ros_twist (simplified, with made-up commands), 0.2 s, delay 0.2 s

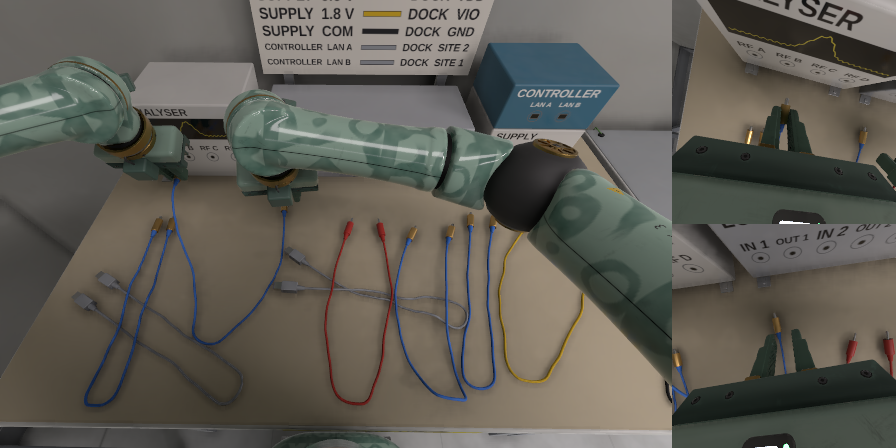R 516 87 65, 38 3 -92, 10 -99 1, 22. L 552 285 85, 40 1 -92, 2 -100 -1, 11. Base. Head 0 54. Camera 152 1 472, 59 0 -80, 0 -100 0

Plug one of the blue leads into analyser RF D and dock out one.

right_twist: {linear: {x: -0.003, y: 0.005, z: -0.011}, angular: {x: 0.00, y: 0.00, z: 0.00}}
right_gripper: {position: 0.022}
left_twist: {linear: {x: 0.000, y: 0.000, z: 0.000}, angular: {x: 0.00, y: 0.00, z: 0.00}}
left_gripper: {position: 0.000}
cmd_vel: {linear: {x: 0.000, y: 0.000}, angular: {z: 0.00}}
head: {pan: 0.00, tilt: 0.00}
